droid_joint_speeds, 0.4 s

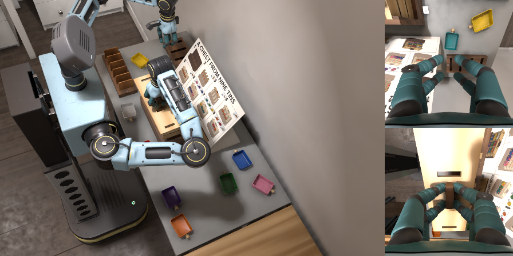R joints 92 31 -70 124 103 -100 93, 319 -37 251, 0 11 -99, 100 5 0, 7, tips 19 -10 130, 19 13 131, -19 13 131, -19 -11 131. L joints 108 54 -94 101 102 -98 -42, 472 239 245, 0 0 -100, -1 100 0, 17, tips 19 17 131, 19 -16 131, -19 -17 131, -19 17 131. Torso joints 655. Base. Camera 39 -752 1352, 28 43 -86, 91 -42 8

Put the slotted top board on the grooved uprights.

[0.05, -0.34, -0.19, -0.10, -0.11, -0.04, 0.27, 1.00, 0.000, 0.000, 0.000, 0.000, 0.000, 0.000, 0.000, 0.000, 0.000, 0.000, 0.000, 0.000, 0.00, 0.00, 0.00, 0.00, 0.00, 0.00, 0.00, 0.85, 0.000, 0.000, 0.000, 0.000, 0.000, 0.000, 0.000, 0.000, 0.000, 0.000, 0.000, 0.000, 0.000, 0.000, 0.000, 0.000]
